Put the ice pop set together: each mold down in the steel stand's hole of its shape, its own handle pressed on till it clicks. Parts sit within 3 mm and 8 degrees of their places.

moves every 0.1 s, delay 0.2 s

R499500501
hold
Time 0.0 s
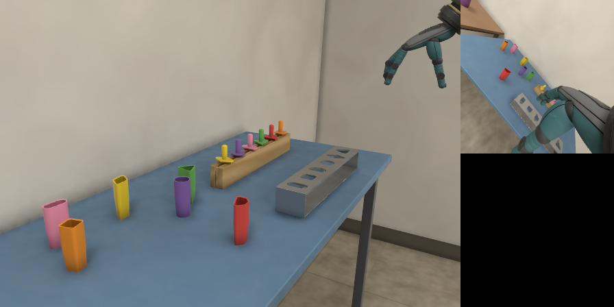C518 R592528458500600501412499547081t513490603i520589604m505589605e632498374

Ri501500500
Rm501500500
Ri502500500m502500500
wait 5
R500497500
R500490500e500491500
R500481501e500482500
R500472501e500474501
R499468501e500471501
R499468501e500471501
R499474501e500471500
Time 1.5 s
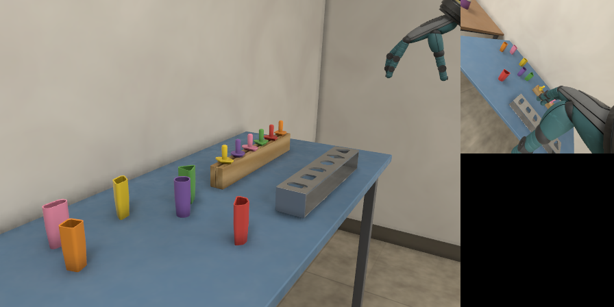C518 R592524458500600501412499547081t513490603i520589604m505589605e632494374

R500483501e500477499
hold
hold
R499499500
hold
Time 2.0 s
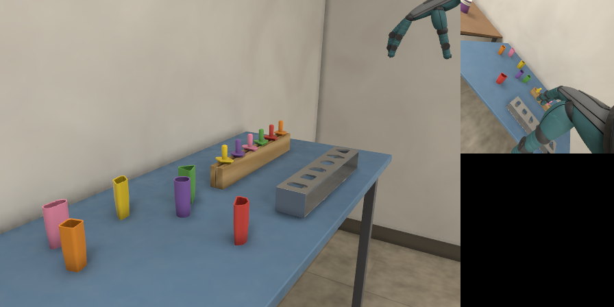C518 R592514458500600501412499547081t513490603i520589604m505589605e632484374

hold
B502500500
B509502499
B520506497
B533510495
B544512494
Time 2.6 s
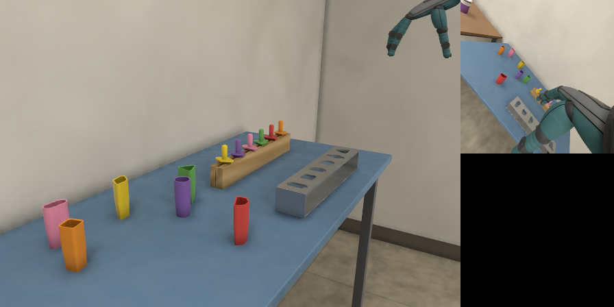C518 R591514458500600501412499547081t513490603i520589604m505589605e631484374

B553514493
B560516492
B565518491
B567519490
B567518490
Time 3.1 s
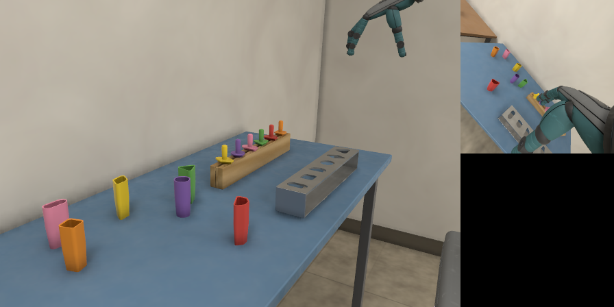C518 R570514465500600501413499549081t513490603i520589604m505589605e608484380

B563517491
B557516492
B549514493
B539511495
B527507496
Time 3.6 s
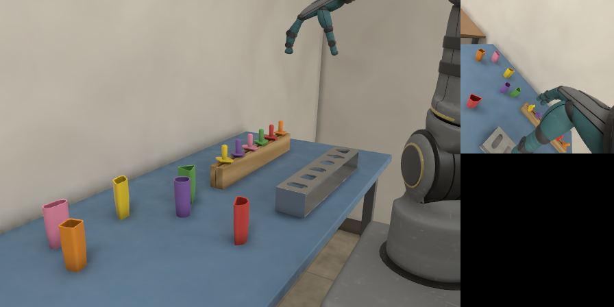C518 R540514475500600501414500552081t513490603i520589604m505589605e576484388

B515504498
hold
hold
hold
hold
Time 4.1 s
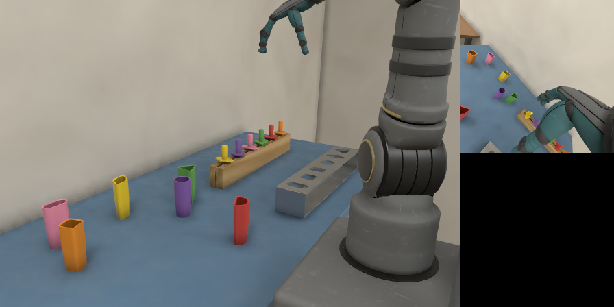C518 R528514479500600501415500553081t513490603i520589604m505589605e563484392

hold
hold
R498501500i500499500
R488507494500499500500t500506501i500491501m500494500
R475515487500498500500t500511501i500486501m500488500
R461524479500497500500t500511501i500487501m500488500
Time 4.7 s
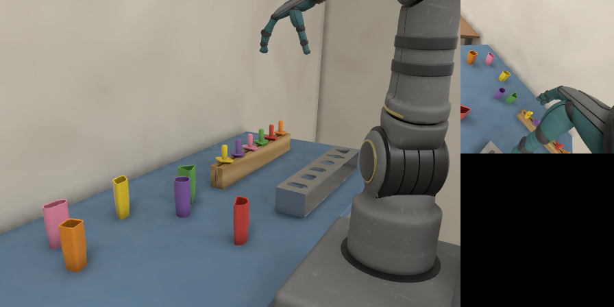C518 R529514478500600501415499553081t513490603i520589604m505589605e564484392

R450531473500496500500t500511500i500495500m500489500
R444534470500496500500t500505500i500497500m500495500
R441535469500496500500t500504500i500498500m500496500
R440535469500495500500t500507500i500496500m500497500
R439535469500495500500t500502500i500499500m500499500
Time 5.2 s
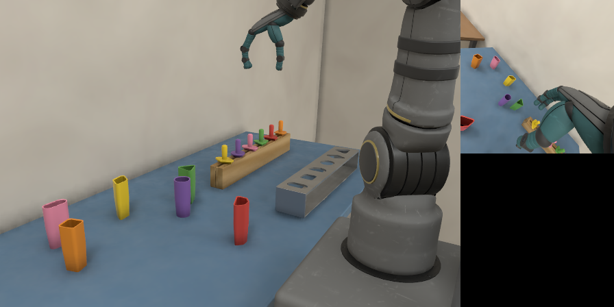C518 R515523471500600501413500550059t513504605i520575606m505575605e564485387

R439536469500495500500t500506500i500498500m500497500
R439536469500495501500t500498500i500501500m501500500
R439537468500496501500m500501500
R439538468500496501500m500501500
R438539468500496500500
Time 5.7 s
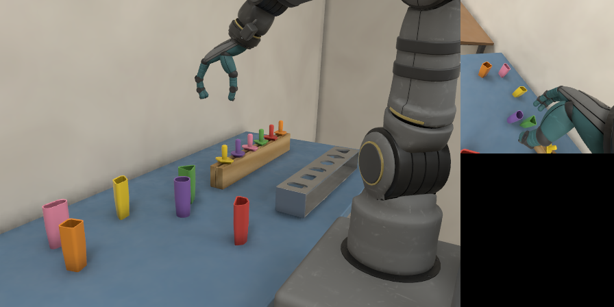C518 R491537458501600501410500544050t513509605i520572606m505572605e563485387

R438538469500495500500
R438536470500495501500
R437535469500495502500
R437534468500495502500
R437536467500495502500
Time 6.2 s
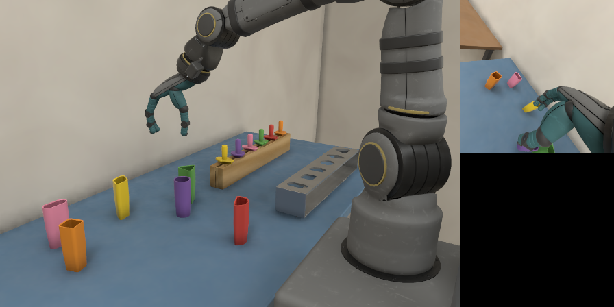C518 R465553445501600501408501538054t513506605i520573606m505573605e555485404

R438538468500495501500
R440541469500496501500
R441543471500496501500
R444545473500496501500
R454543479
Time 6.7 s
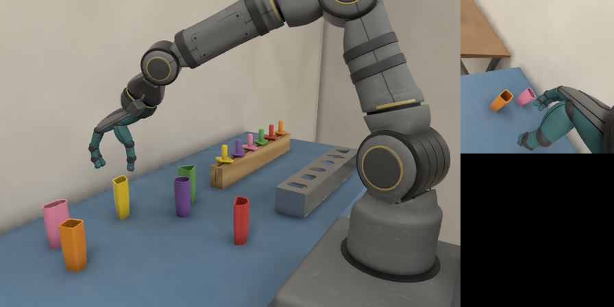C518 R443566433500600501405500532054t513506605i520573606m505573605e541491416

R467539485501497500500
R482527492
R492515498
hold
hold
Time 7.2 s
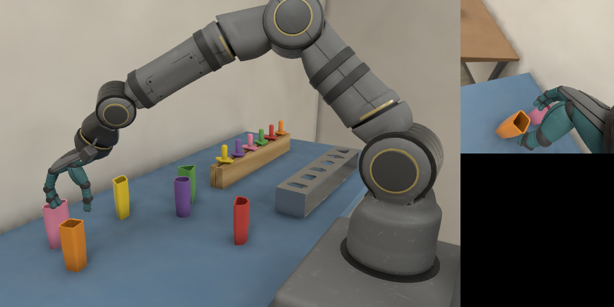C518 R426582424501600501404500528054t513506605i520573606m505573605e524502418

hold
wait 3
R500499502
hold
hold
hold
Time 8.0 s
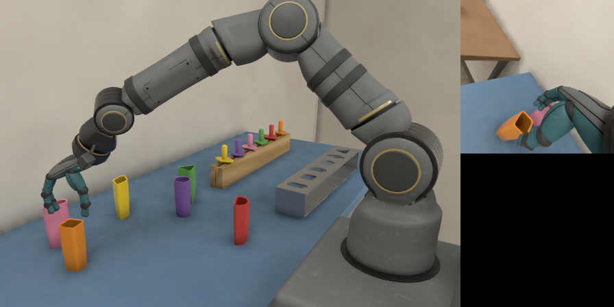C518 R425583424500600501404500528054t513506605i520573606m505573605e523503418

R500506502
R500512503
R500520503e494507503
R500523502t500503500i500498500m500497500e493508503
R500521501t500508500i500493500m500492500
R501517500t500512500i500489500m500488500
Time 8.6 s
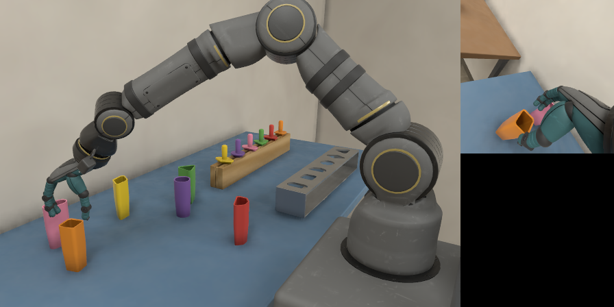C518 R425587425500600501404500528054t513506605i520573606m505573605e521505418

R501510500t500511500i500489500m500489500
R501505500t500507499i500497499m500496499
Rt500498500i500498500m500498500
Rt500506499i500495499m500496499
Rt501518496i499489498m500490497
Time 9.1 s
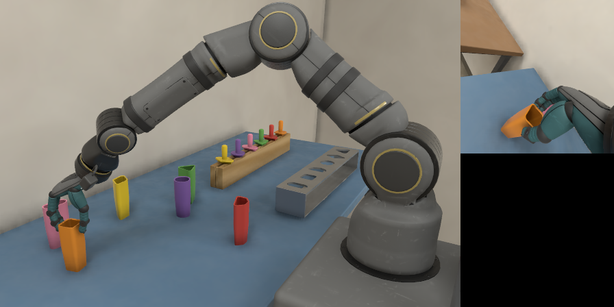C518 R425592425500600501404500528033t513516605i520562605m505561605e520506418

Rt503530490i499485496m499486495
hold
Rt502526492
R502492502t502521494i498488497m500489497
R505480505500501500500t502518495i499490498m500490497
R517470512t501515496i499492498m500492498
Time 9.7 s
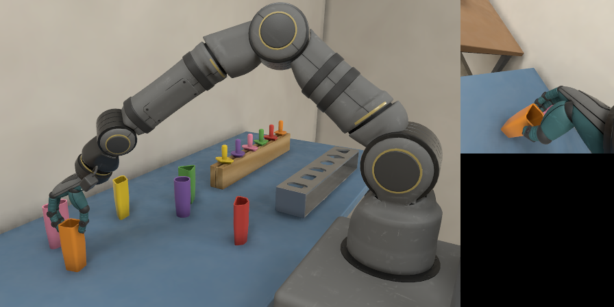C518 R425593425500600501404500528029t513518604i520560605m505560605e519506418

R534468522500503500500t501512498i499493499m500494499
R549472532500503500500t501510498i499494499m500495499
R558478539500504500500t501509499i499495500
R563484541499504500500t501508499m500496499
R565488542499504500500i500496499
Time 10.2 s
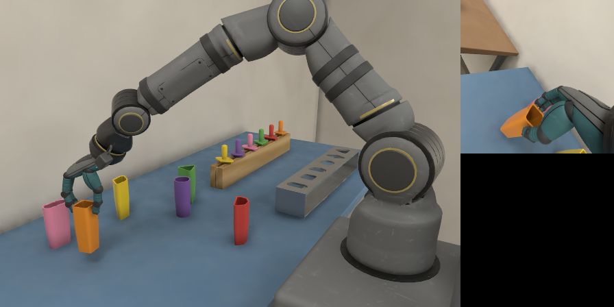C518 R433584430500600501405499530031t513517604i520560605m505560605e528499419

R565490542500504499500t500508499
R565492542500504499500t500507499i500497499m500497499
R565493541500504499500
R566493542500505499500t501509498i499496499
R566492542t501510498m500496499e549495500
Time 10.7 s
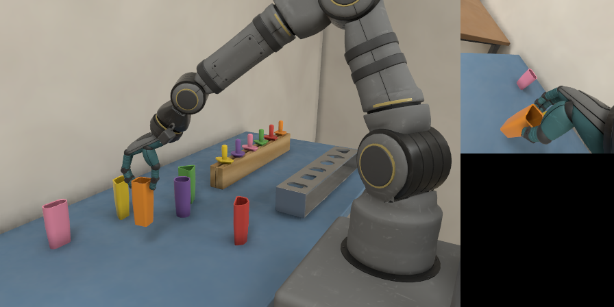C518 R460578448499600501407499536031t513516605i520560605m506560605e551489420

R567491541500504499500i500495499e551498500
R566490540499504500500t501512498i500494499m499494498
R565489541499504500500t501514497i499493499m499493498
R564490542499504500500
R564491543500504500500t501513497m500494498
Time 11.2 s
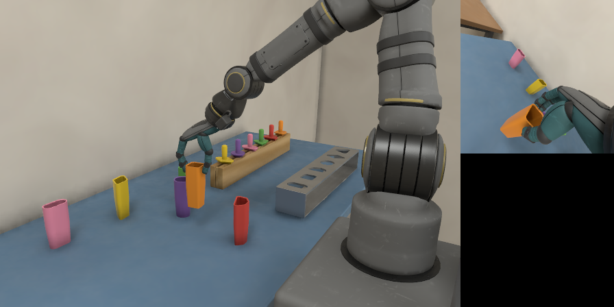C518 R486575464500600501409499541031t513517604i520560605m505560605e571488420

R564491543500505500500t501512498
R565490542500505500500
R565490541500505499500
R565490540500504499500t501511498i500494499m500495499
R565491540500504499500
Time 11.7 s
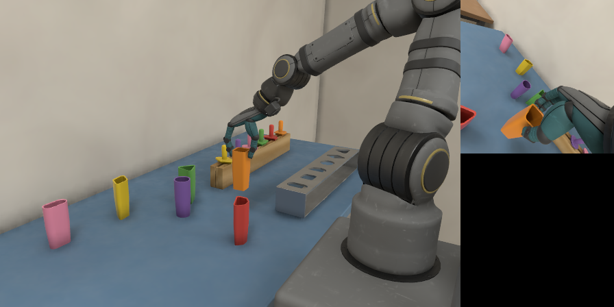C518 R509572479499600501411499546031t513517604i519560605m505560605e586492421

R564492541500504499500i500495499
R564495542500504500500t501510499
R564499542500504500500m500496499
R558506537500504500500t500509499
R546514528t500508498i500496499
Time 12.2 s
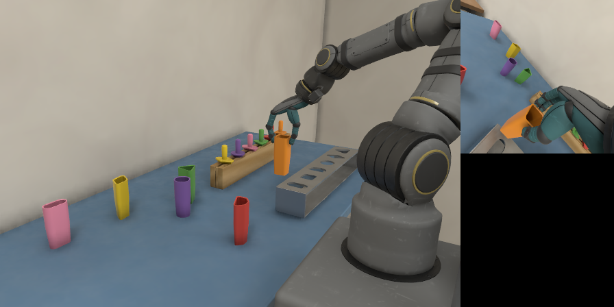C518 R534568495500600501414499550031t513516604i520560606m506560605e599499421

R529517518500502499500t500507499m500497499
R515513509t501506499i500497499
Rt501508499i499497499
Rt501510498i499496499m499496499
Rt501511498i499495499
